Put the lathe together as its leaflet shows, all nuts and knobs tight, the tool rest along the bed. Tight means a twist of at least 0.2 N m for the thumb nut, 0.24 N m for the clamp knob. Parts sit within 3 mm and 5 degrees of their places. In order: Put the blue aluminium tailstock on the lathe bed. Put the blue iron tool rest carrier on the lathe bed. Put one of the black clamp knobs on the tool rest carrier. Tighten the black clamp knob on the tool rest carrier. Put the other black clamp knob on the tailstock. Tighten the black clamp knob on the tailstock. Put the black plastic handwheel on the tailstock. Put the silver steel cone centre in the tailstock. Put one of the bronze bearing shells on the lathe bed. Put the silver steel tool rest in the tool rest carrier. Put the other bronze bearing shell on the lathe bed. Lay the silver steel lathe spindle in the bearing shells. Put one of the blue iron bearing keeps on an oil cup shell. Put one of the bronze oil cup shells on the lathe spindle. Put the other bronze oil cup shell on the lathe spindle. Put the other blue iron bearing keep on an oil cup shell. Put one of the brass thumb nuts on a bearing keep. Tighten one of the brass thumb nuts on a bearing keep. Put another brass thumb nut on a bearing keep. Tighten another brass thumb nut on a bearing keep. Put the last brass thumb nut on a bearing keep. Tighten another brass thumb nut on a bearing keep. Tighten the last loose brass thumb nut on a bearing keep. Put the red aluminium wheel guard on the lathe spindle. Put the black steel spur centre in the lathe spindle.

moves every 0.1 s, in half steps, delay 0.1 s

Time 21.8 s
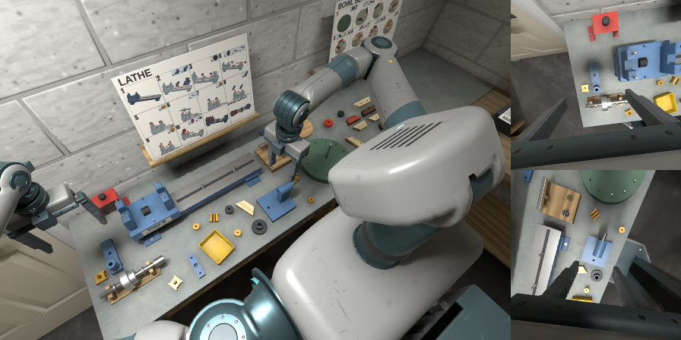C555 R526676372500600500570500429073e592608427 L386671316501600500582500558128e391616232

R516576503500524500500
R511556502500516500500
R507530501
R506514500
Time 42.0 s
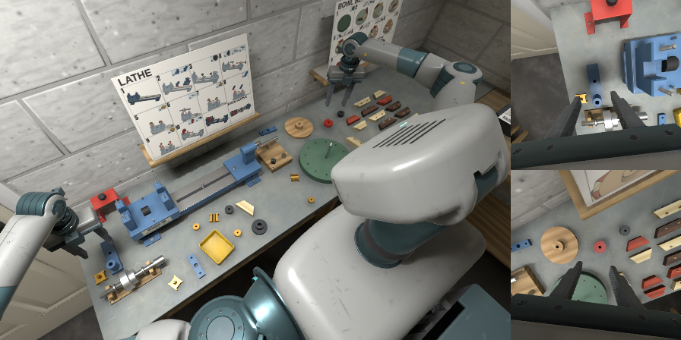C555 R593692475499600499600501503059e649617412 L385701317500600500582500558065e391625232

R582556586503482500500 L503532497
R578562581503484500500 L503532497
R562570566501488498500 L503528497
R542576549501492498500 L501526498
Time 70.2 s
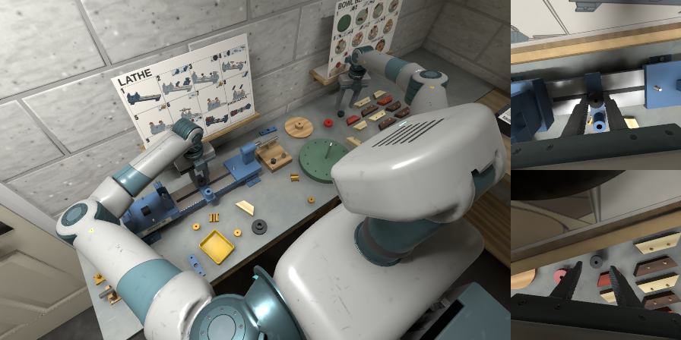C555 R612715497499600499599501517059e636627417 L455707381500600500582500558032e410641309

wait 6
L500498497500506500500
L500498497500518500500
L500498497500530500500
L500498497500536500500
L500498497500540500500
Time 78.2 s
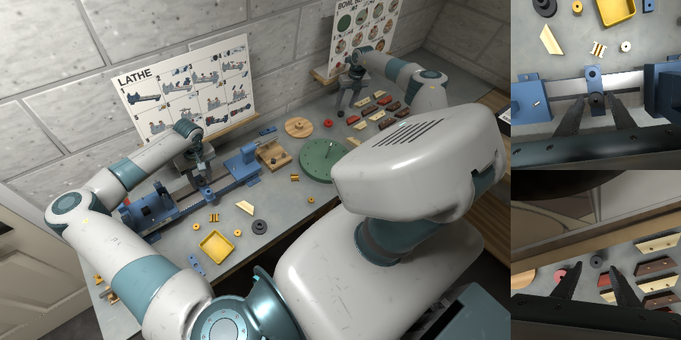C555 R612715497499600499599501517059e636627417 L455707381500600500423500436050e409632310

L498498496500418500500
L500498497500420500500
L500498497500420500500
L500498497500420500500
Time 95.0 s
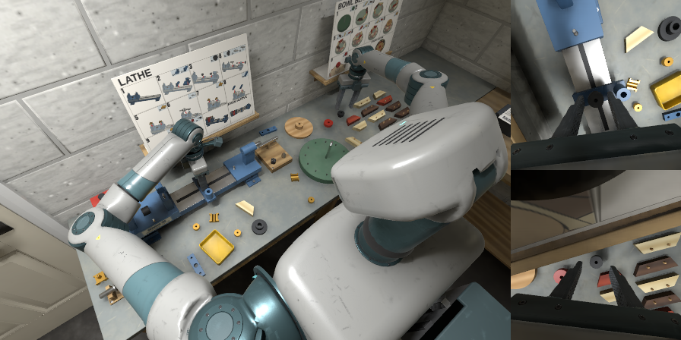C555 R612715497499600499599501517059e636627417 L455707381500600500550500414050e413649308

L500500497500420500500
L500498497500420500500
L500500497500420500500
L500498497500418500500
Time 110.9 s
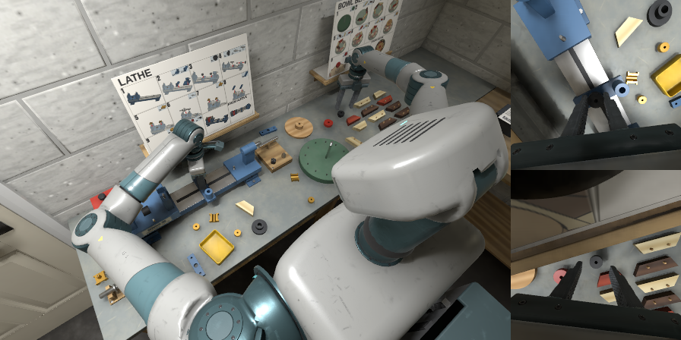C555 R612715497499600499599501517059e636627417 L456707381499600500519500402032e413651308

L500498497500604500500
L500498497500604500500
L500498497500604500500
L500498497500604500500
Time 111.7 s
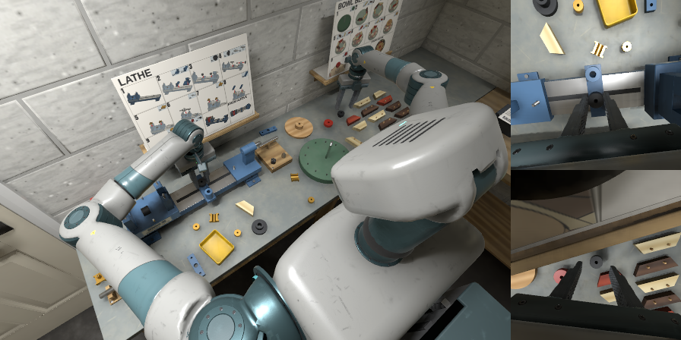C555 R612715497499600499599501517059e636627418 L455708381500600500416500446032e411644308

L500498497500604500500
L500498497500592500500
L500498497500562500500
hold
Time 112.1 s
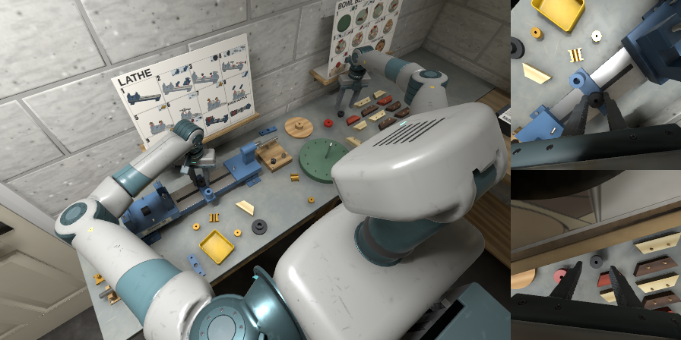C555 R612715497499600499599501517059e636627418 L455708381500600500400500500032e410640309

hold
hold
hold
L500498497500500500518
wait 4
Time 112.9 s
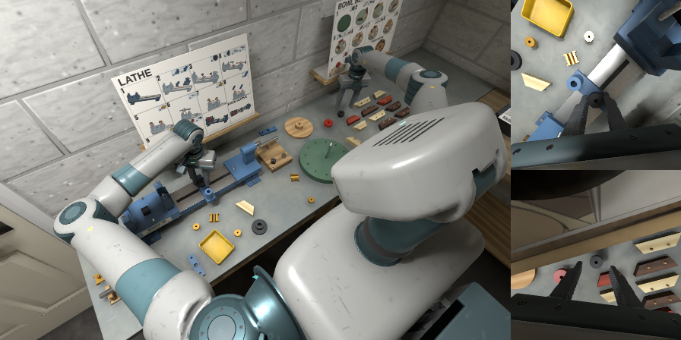C555 R612715497499600499599501517059e636627417 L455708381500600500400500508032e410640309

hold
hold
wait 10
L500498497500490500500
L500498497500466500500
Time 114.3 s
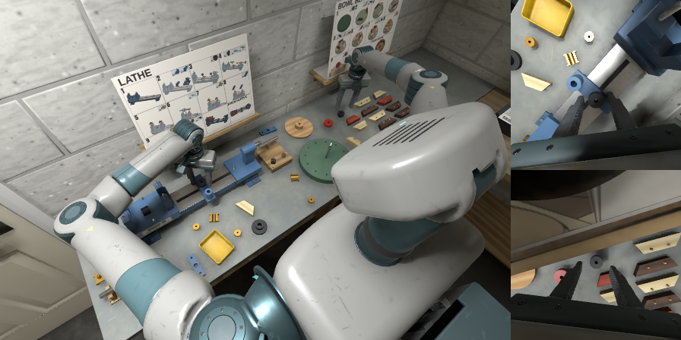C555 R612715497499600499599501517059e636627417 L455708381500600500400500508050e410640309

L500498497500442500500
L500498497500426500500
L500500497500422500500
L500500497502420501500
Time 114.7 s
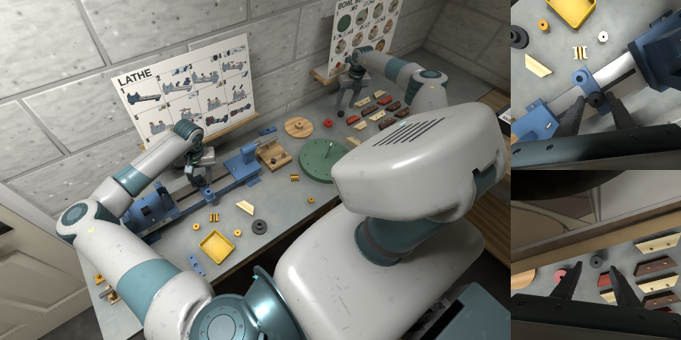C555 R612715497499600499599501517059e636627417 L455707381500600500403500476050e410641309

L500500497502420501500
L500498497502418501500
L500498497500418500500
L498498496500418500500
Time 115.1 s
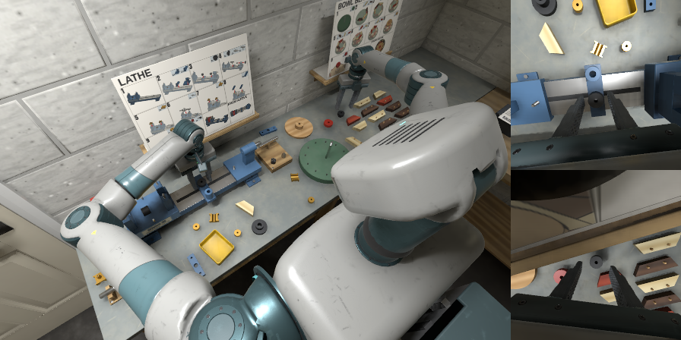C555 R612715497499600499599501517059e636627417 L455708381499600500424500436050e411644308

L498498496500420500500
L498498499500420500500
L500498497500420500500
L500500497500418500500
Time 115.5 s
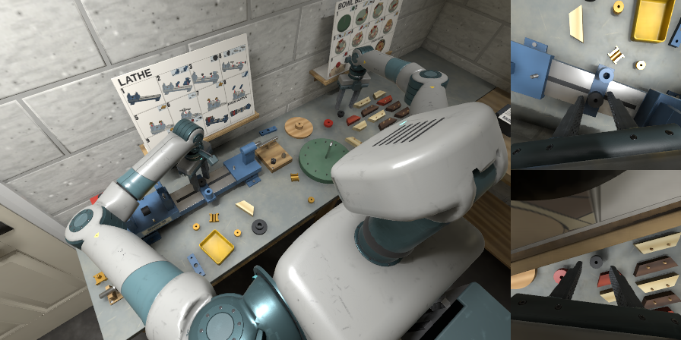C555 R612715497499600499599501517059e636627417 L455708381499600500460499408050e412647308

L500498497502418501500
L498498496502418501500
L500498497502420501500
L501498496500420500500
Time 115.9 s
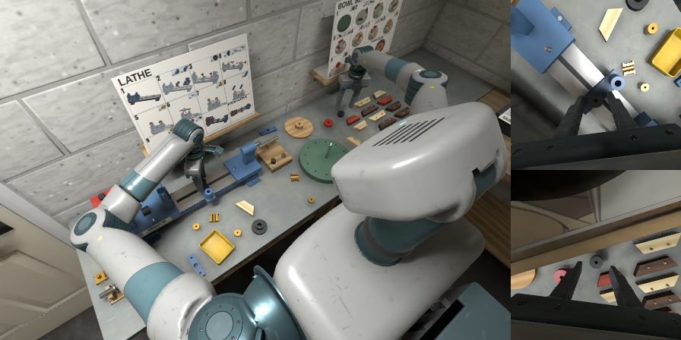C555 R612715497499600499599501517059e636627417 L455708381499600500506500400050e413650308

L500498497500420500500
L500498497500418500500
L500500497500418500500
L500498497500418500500
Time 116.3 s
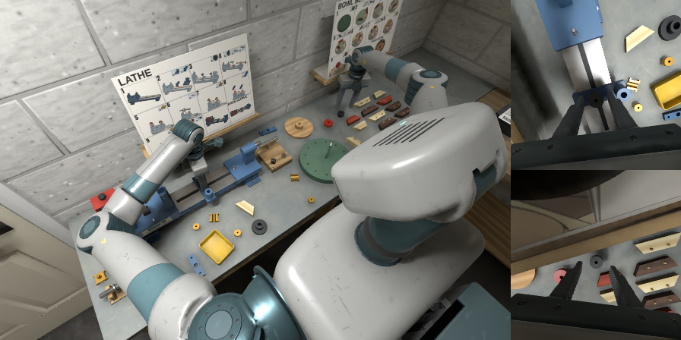C555 R612715497499600499599501517059e636627417 L455707381499600499550500414050e415654308

L500498497500420500500
L500498497500420500500
L498498499502420501500
L500500497500418500500
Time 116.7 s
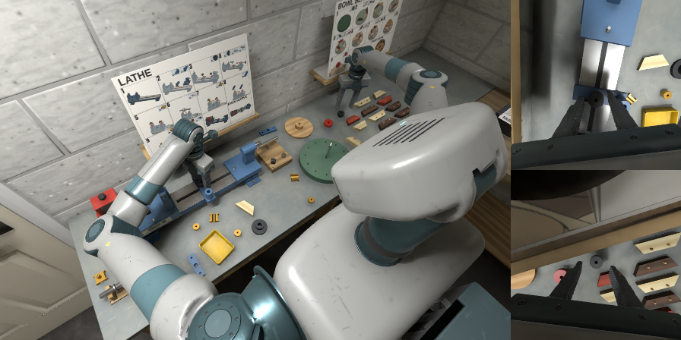C555 R612715497499600499599501517059e636627418 L455707381500600499584500445050e417657308

L500500497500418500500
L500498497500428500500
L500498497500452500500
hold
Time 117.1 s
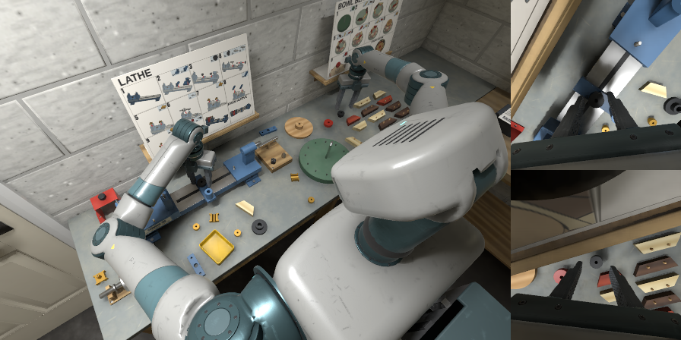C555 R612715497499600499599501517059e636627418 L455708381500600499599500486050e419661307

L500498497
hold
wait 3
L500498497502500501495
hold
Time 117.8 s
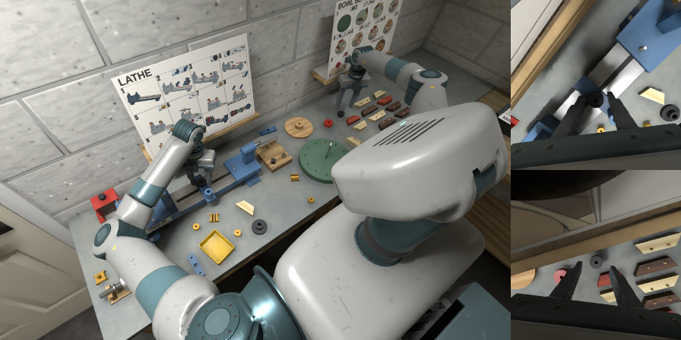C555 R612715497499600499599501517059e636627418 L455708381500600499600500492050e420662307

hold
L500498497500500500495
hold
L500498497500500500495
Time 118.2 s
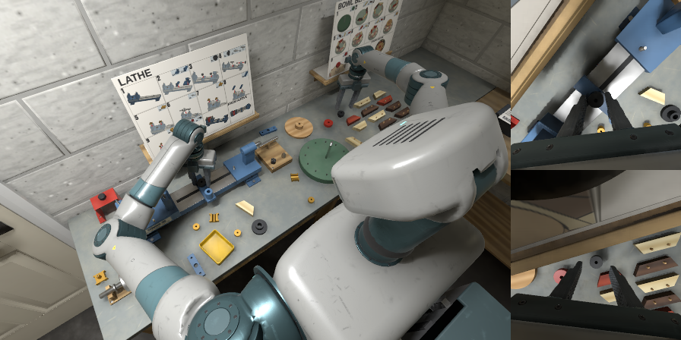C555 R612715497499600499599501517059e636627418 L455708381499600499600501493040e420662307

hold
L500498497500500500495
hold
L500498497501500498495
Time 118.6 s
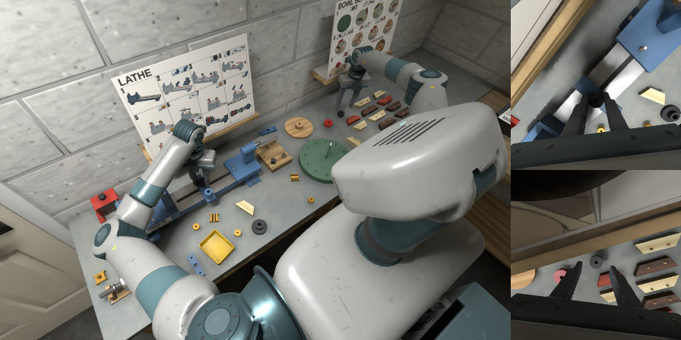C555 R612715497499600499599501517059e636627418 L455708381499600499600501493033e420662307

hold
hold
hold
L500498497500500500500
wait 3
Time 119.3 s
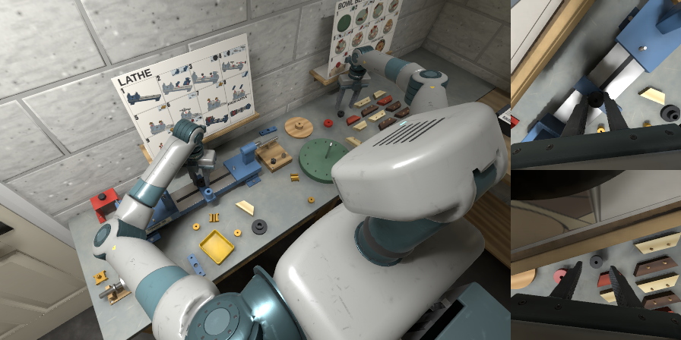C555 R612715497499600499599501517059e636627417 L455708381500600499600500492032e419662307

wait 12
L500498497500514500500
L500498497500544500500
L500498497500574500500
L500498497500594500500
L500498497500602500500
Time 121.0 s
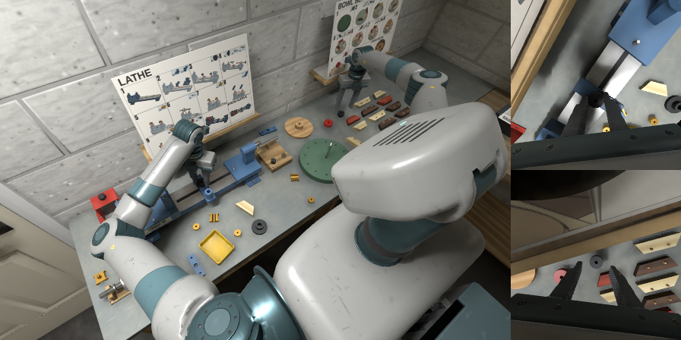C555 R612715497499600499599501517059e636627417 L455708381500600500596500474032e419661307

L500498497500604500500
L500498497500604500500
L500498497500604500500
L500498497500606500500
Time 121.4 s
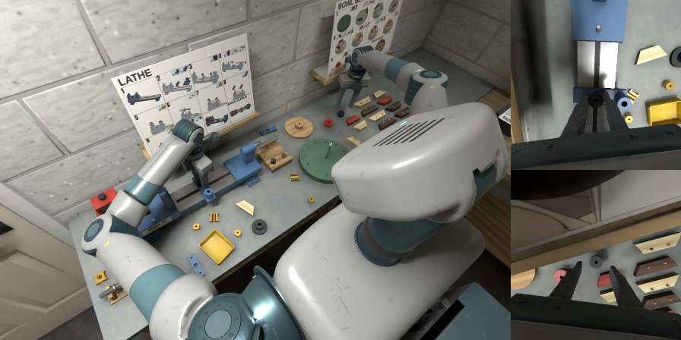C555 R612715497499600499599501517059e636627418 L455708381499600500566500425032e416656307

L500498497500606500500
L500498497500606500500
L500498497500604500500
L500498497500604500500
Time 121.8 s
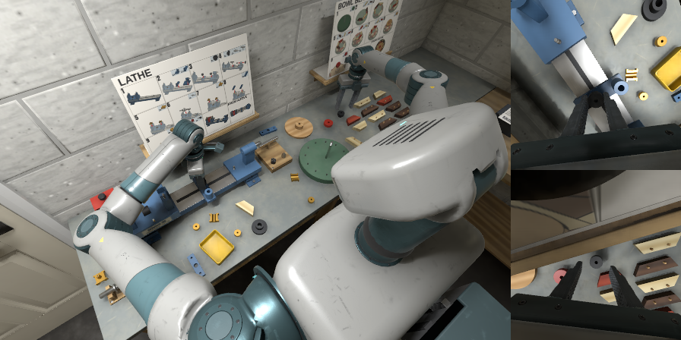C555 R612715497499600499599501517059e636627418 L455708381499600500512500401032e414651308

L500498497500604500500
L500498497500604500500
L500498497500606500500
L500498497500606500500
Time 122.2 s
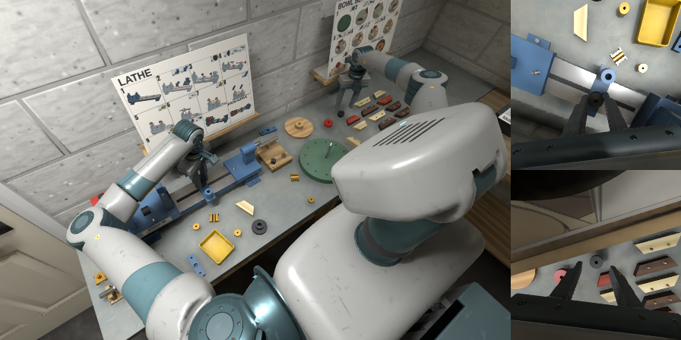C555 R612715497499600499599501517059e636627418 L455708381499600501454500411032e412648308

L500498497500606500500
L500498497500604500500
L500498497500604500500
L500498497500604500500
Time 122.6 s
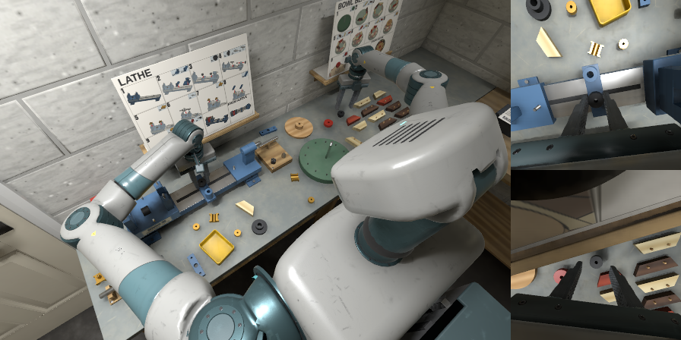C555 R612715497499600499599501517059e636627418 L455708381500600501412500453032e411644308

L500498497500592500500
L500498497500562500500
hold
hold
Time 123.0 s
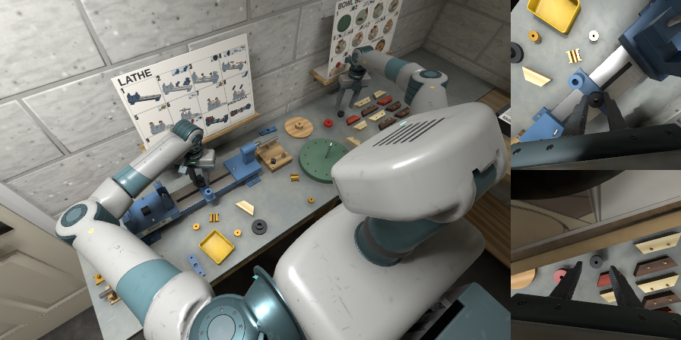C555 R612715497499600499599501517059e636627418 L455708381500600501400500503032e410641308

hold
hold
L500498497500500500518
hold
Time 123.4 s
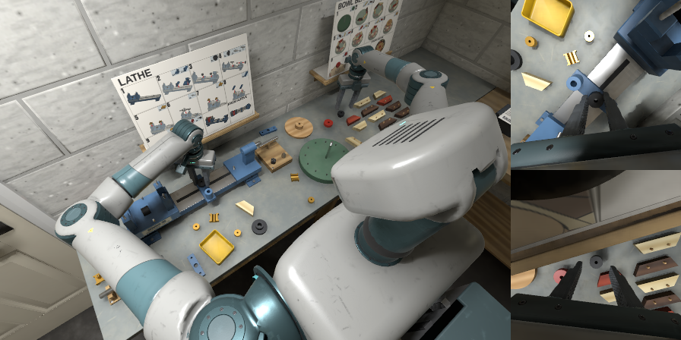C555 R612715497499600499599501517059e636627417 L455708381500600501400500508032e410641308

hold
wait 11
L500498497500490500500
L500498497500466500500
L500498497500442500500
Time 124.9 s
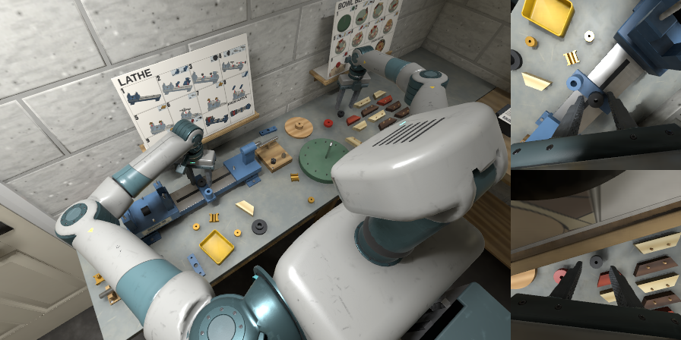C555 R612715497499600499599501517059e636627417 L455708381500600500400500507050e410641308

L500498497500426500500
L500498497500422500500
L500498497502420501500
L500498497502420501500
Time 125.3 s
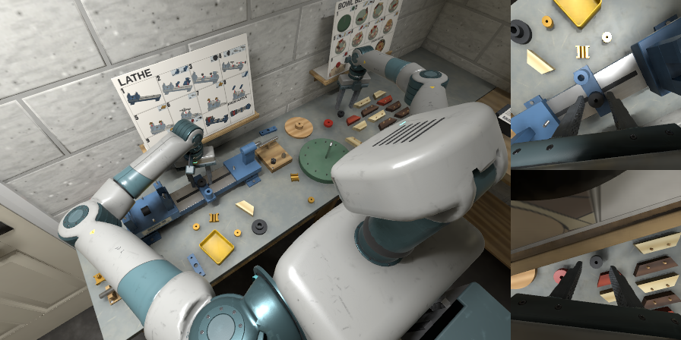C555 R612715497499600499599501517059e636627417 L455708381500600500404500471050e411643308

L500500497502418501500
L498500496500418500500
L497498497500418500500
L497498497500420500500
